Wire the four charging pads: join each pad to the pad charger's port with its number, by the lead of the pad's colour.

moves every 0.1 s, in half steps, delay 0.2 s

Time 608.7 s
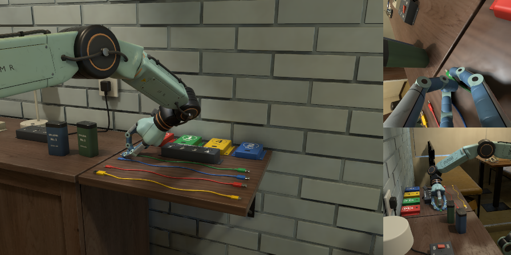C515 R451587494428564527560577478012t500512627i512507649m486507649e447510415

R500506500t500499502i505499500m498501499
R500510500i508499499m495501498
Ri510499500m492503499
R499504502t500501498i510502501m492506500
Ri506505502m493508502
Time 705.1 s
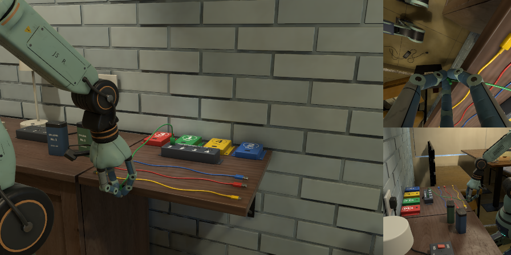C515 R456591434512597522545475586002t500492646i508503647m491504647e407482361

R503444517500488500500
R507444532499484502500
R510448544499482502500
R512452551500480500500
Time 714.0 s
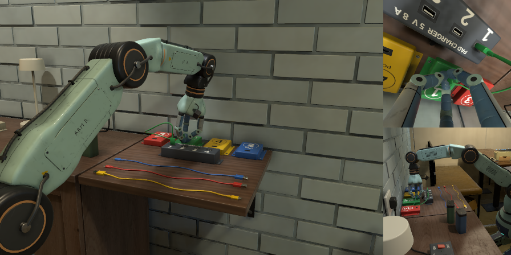C515 R496583512482598507408480535000t500495645i508502646m492502646e459517436

R499504502
hold
hold
R496502502498502496500t500505497i488496493m512495493
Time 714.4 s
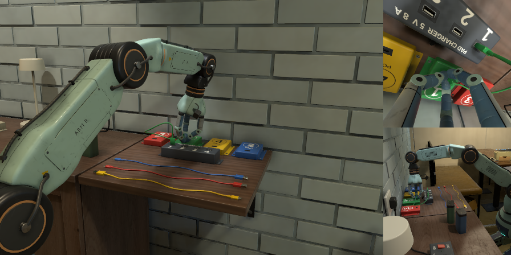C515 R496583512482598506408480535000t500495644i508502646m492502646e459518436

R496500502497502490500t500499500i499500500m500499500
R496498502497502490500t500498500i502501500m498501500
R496496502497502490500t500496500i503502500m497502500
R496496502497500490500i503503499m497503499
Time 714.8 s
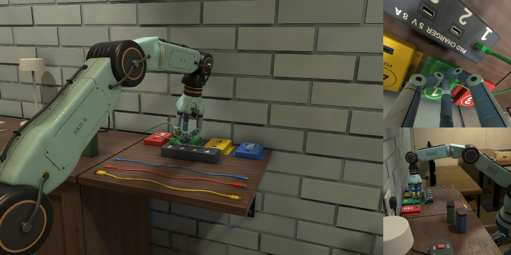C515 R495582512486599505408486536002t500493645i509503647m490502647e457516436

R496494502497500490500
R497494500497502493500
hold
R500500500
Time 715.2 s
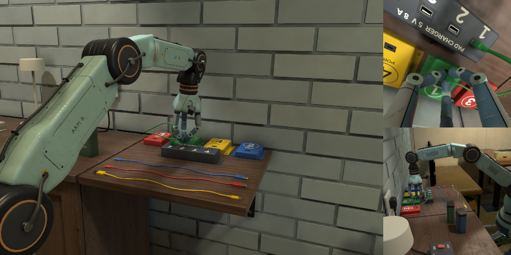C515 R495581512493600503407492537009t500489645i512505646m488505646e455515436

hold
Rt500502502i496499501m504500501
hold
Rt500498501i495499500m505499500
Ri494498500m506497500
R500502500t500507497i492496496m508496496
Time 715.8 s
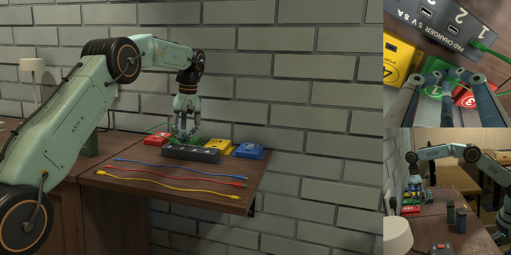C515 R495581512493600503407493537006t500490647i510505647m490505647e455515436

Rt500517491i480490486m519489486
Rt500525485i471484475m529484475
Rt500525484i469483473m531483473
Ri470484474m530485475
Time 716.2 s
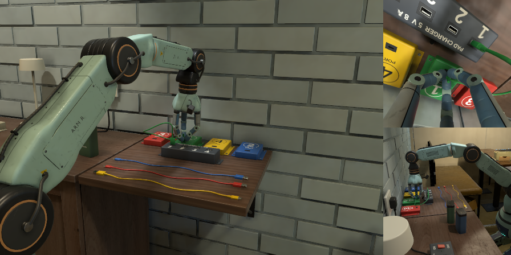C515 R495582512493600503407493537001t500492646i508503647m491503647e455515436

R500500500t500521486
R499504502i471488476
R499506502
R498508503
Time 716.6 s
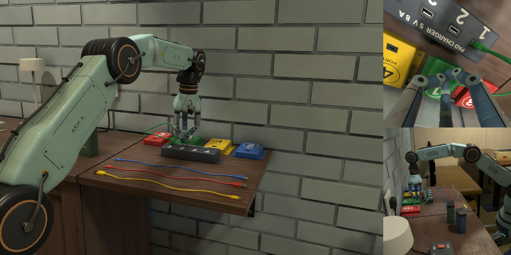C515 R495582512493600503407493537000t500498643i507500645m493499645e455515436

R498510503
R498512503
R497514500
R497516500t500517488
hold
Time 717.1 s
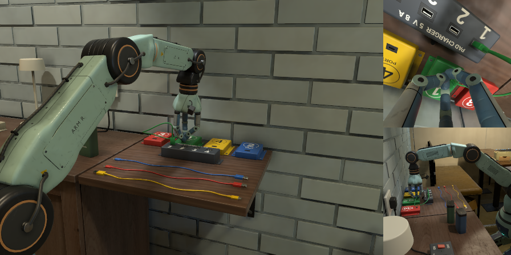C515 R495582512493600503407493537000t500498643i507499645m493499645e455515436

Ri472488477m528489477
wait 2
R495506504t500515490i475489480m525490481
R495504504t500503497i487496491m513496491
R495500504t500490502i502505500m498505500
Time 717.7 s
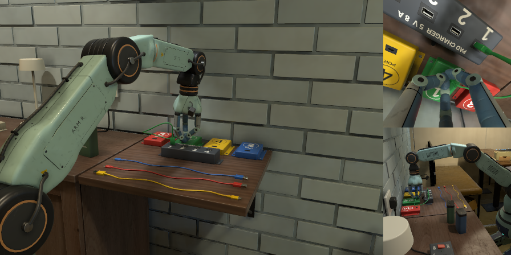C515 R495583512493600503408493537000t500498643i507499645m493499644e455515436

R496498502t500486503i508508502m492508502
hold
Ri506508502m495507502
Rt500497501i502504501m498504501
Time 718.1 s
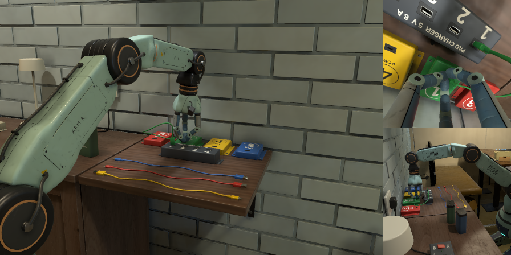C515 R495582512493600503407493537008t500488645i511504646m488504645e455515436

hold
R500498500t500498501i501501500m499501500
R500490500t500498500
R499482502
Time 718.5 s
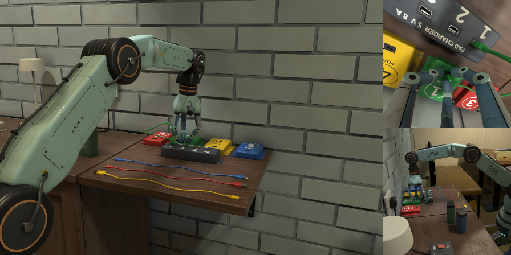C515 R495582512493600503407492537019t500483647i515509647m485509647e455515436

R497474500
R497470500498502499500
R497474500500512497500
R497486500501524496500
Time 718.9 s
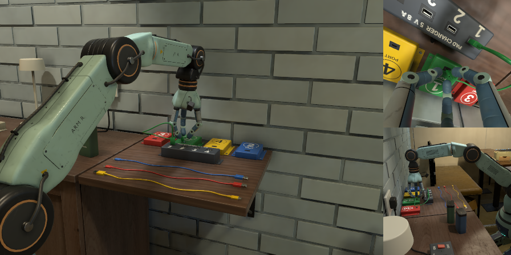C515 R494577513494600503408493538021t500481646i516509647m484509647e455515436

R497490500500530493500
R494490501501534491500
R494492501501536491500
R496494502500536493500
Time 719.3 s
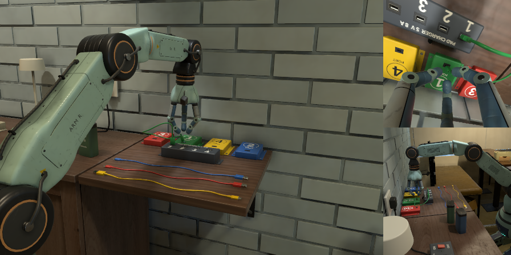C515 R494574513499600504418497557021t500481646i516509647m484509647e452512434

R498496503500536493500
R496496502503536492500
R496496499503536492500
R494496501501536491500
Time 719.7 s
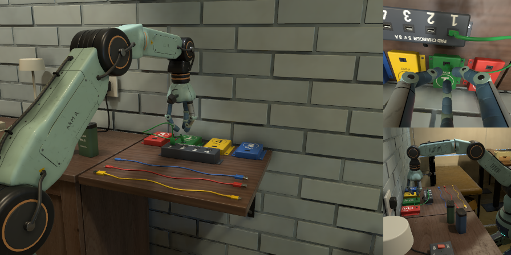C515 R493573513506600504437501577021t500481646i516509647m484509647e449510433

R495498504500536493500
R496498502500536493500
R497500500501536491500
R494500501501534491500
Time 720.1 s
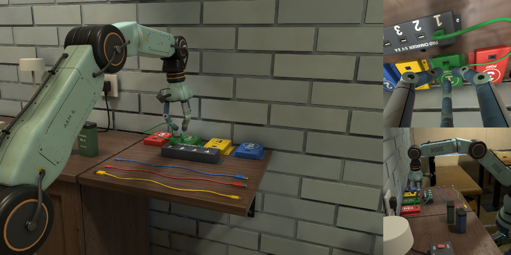C515 R492572513513599502461503592021t500481646i516509647m484509647e447509433

R493500503500534493500
R495502504500536493500
R495502504501536491500
R495502504501536491500
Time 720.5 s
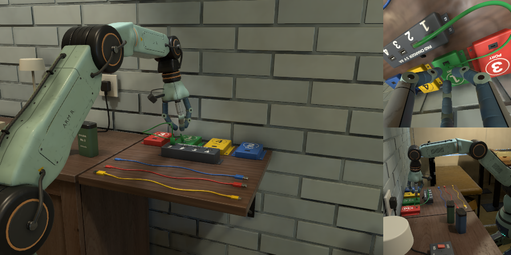C515 R491573514519598499487504599021t500481646i516509647m484509647e446509435

R496502505502536494500
R496504505502536494500
R498504503501536491500
R496504502501534491500
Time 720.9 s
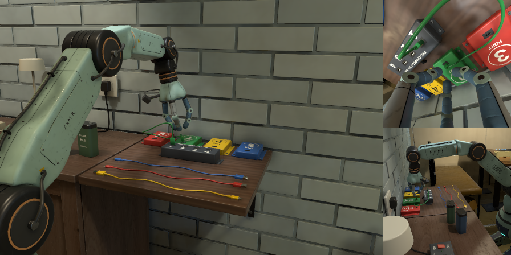C515 R491573515524597494516502599021t500481646i516509647m484509647e445512437

R499506502500528493500
R502510501500520497500
R504512498
R505512496501502498500
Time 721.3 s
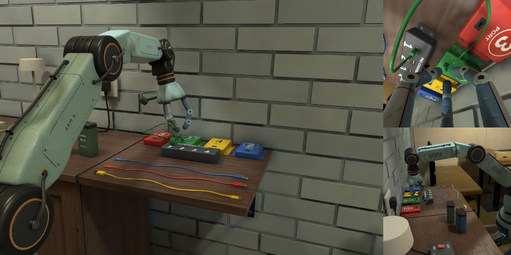C515 R490574515527596489536501593021t500481646i516509647m484509647e445515440

R504508498
hold
hold
hold
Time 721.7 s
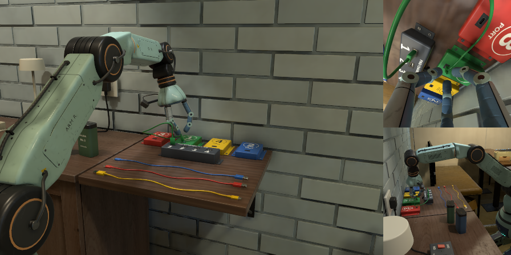C515 R491576514527596489537500593021t500481646i516509647m484509647e445514440

R500504500
R501508498
R502512497
R502514497
R502514497
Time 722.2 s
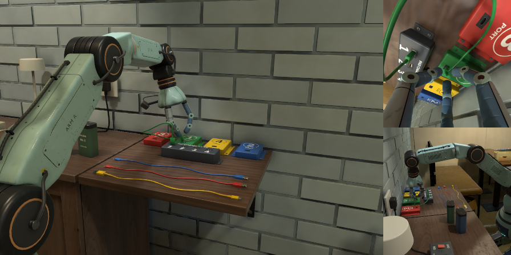C515 R492578514527596489537500593021t500481646i516509647m484509647e445514439

R504512498
R504510498
R503508500
hold
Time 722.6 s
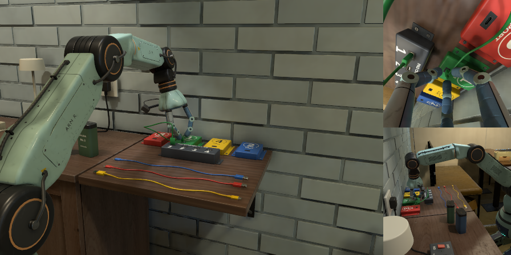C515 R492580514527596489537500593020t500481646i515509647m484509647e445514439

hold
R500504500500498500500
hold
Ri501501500
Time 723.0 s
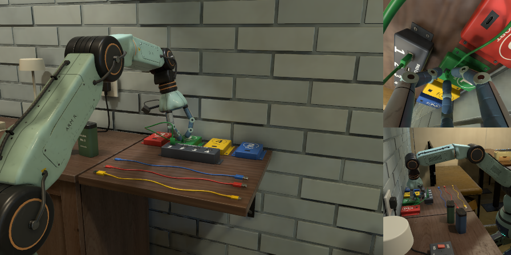C515 R492581514527596489537500593020t500481646i515509646m484509647e445514439

Ri502501501
hold
hold
Rt500505500i497498501m505498500
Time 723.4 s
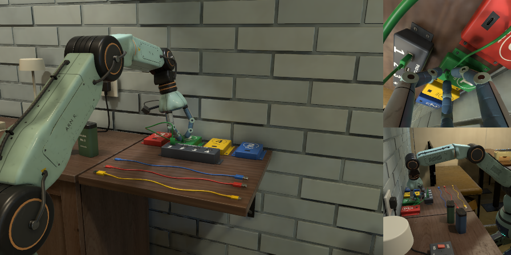C515 R492581514527596490536500593020t500481646i515509646m484509647e445514439

hold
Ri496498500m505497500
Rt500505500i496497500m505497500
Ri496497500m505497500
Rt500505500i496498500m500500499
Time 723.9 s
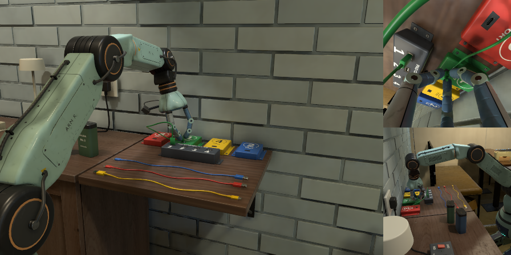C515 R492581514527596490536500593010t500487646i511506646m489506647e445514439

Rt500499500i495498500
Rt500503498i496498498m506496497
Rt500506496i492496495m511493495
Rt500508496i492495494m512493494
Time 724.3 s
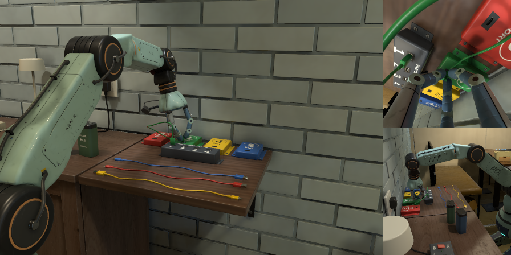C515 R492581514527596489536500593008t500488647i509505647m489507647e445514439

R501500498t500506498i495497497m508495497
Rm505495497
hold
hold
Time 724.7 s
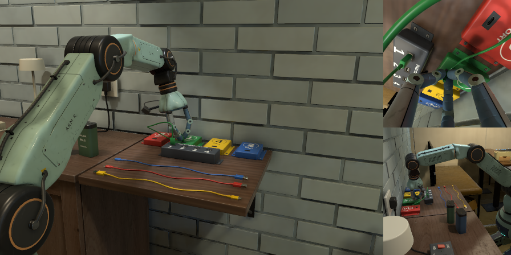C515 R492581514527596489536500593004t500489647i508505646m494506646e445514439

hold
hold
hold
hold
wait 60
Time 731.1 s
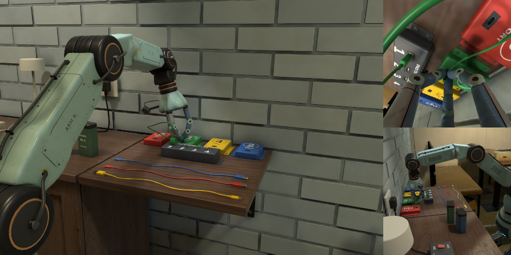C515 R492581514527596489536500593004t500489647i508505646m494506646e445514439

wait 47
R502500501500500503500
R502500501501500506500
R502502501499498509500
R502502501497496510500
R503502500499496509500
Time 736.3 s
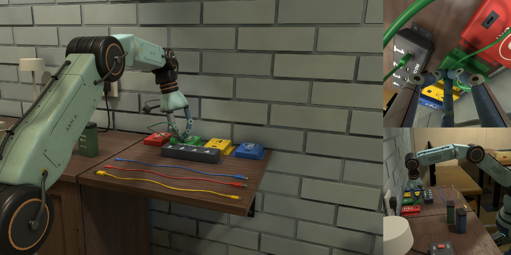C515 R492581514523597490536502593004t500489647i508505646m494506646e446515440

R503504500500498510500t500507497i494497497m506494497
R504504501499498512500i493496496m507493496
R504504501499496512500t500507496
R503504500499496512500t500508496i492496495m507493495
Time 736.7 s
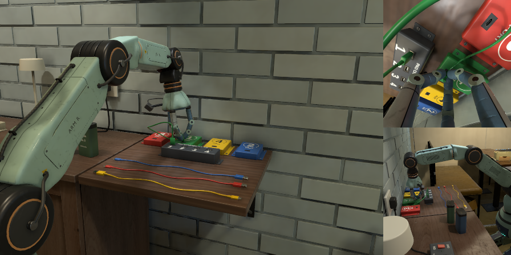C515 R493581514516598489533505594003t500489647i508505646m495506646e449517441

R503504500497496510500i492496496
R504504501499498509500
R503504500499498509500
R503504500500498507500
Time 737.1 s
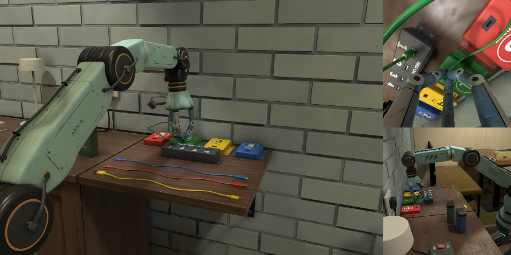C515 R493581514509599489530508595002t500489647i508505646m495506646e451520442

R503506500499498504500
hold
R502506501499500502500
hold
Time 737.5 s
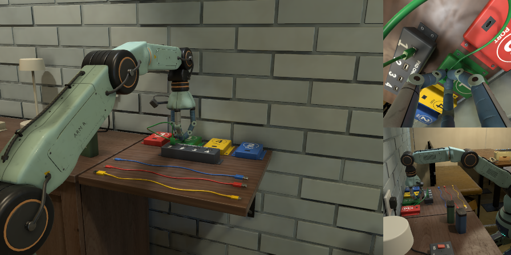C515 R493581514505599489528509595002t500489647i508505646m496506646e453522443

hold
R501506498502498501500t500509496i491495495m507492495
R501508498504494505500i490494494m508492494
R501508498504492505500m509492494
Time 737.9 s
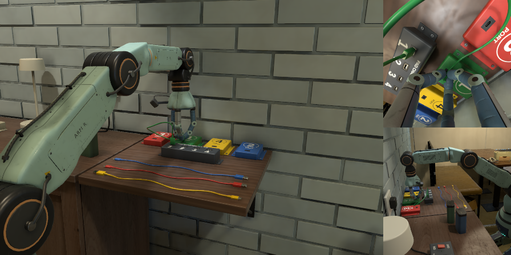C515 R493581514505599489528509596002t500489647i507504646m496506646e453522442

R503510500504492505500
R503510500504492505500
R501510498504494505500
hold
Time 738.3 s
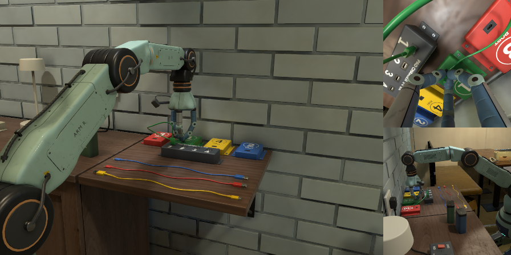C515 R494581514501600492522507597002t500489646i507504646m496506646e454521441

R502508501500498500500
hold
hold
R500510500t500511495i489493493m510490493
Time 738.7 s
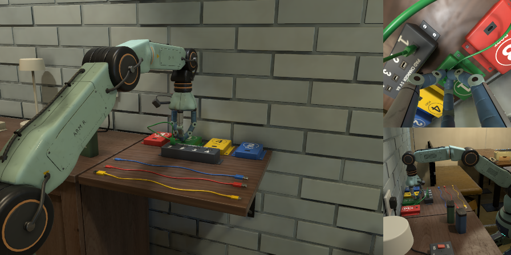C515 R494581514500600493520506598002t500489646i507504646m496506646e454520441

Rt500512494i487492492m511489492
R501512498m512489491
Ri487492491
R500514500
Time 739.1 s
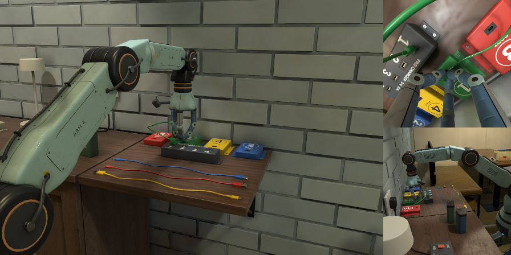C515 R493582514500600494520506598001t500490646i507504646m497506645e454520440

hold
hold
hold
hold
